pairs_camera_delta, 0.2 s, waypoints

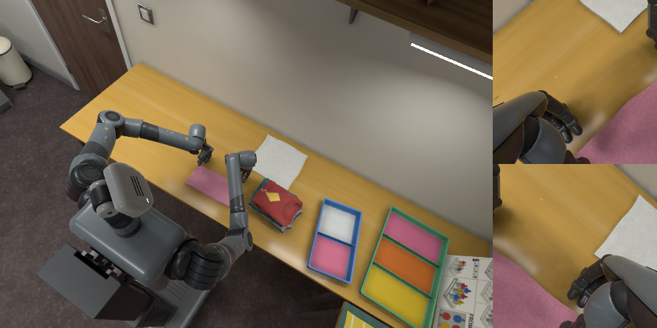R -47 80 1397, -35 79 50, 30 -41 86, 29, tips 17 24 123, 26 70 125, 6 69 124, -15 70 121. L -226 -11 1430, -32 81 50, -41 35 -84, 29, tips 17 -24 123, 26 -70 124, 6 -70 124, -15 -70 121. Base. Camera 2115, 11 -50 -86

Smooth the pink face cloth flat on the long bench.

R: position x=+7 y=-12 z=-2 rotation rx=+1.2 ry=+0.9 rz=-0.4 grip=+5 thumb thumb_x=+0 thumb_y=-2 thumb_z=+0 index index_x=+0 index_y=+2 index_z=+0 middle middle_x=+0 middle_y=+2 middle_z=+0 ring ring_x=+0 ring_y=+3 ring_z=+0 | L: position x=+7 y=-13 z=-3 rotation rx=+1.2 ry=+0.9 rz=-0.4 grip=+5 thumb thumb_x=+0 thumb_y=+3 thumb_z=+0 index index_x=+0 index_y=-2 index_z=+0 middle middle_x=+0 middle_y=-2 middle_z=+0 ring ring_x=+0 ring_y=-2 ring_z=+0 | base forward=+0 left=+0 turn_left=+0.1
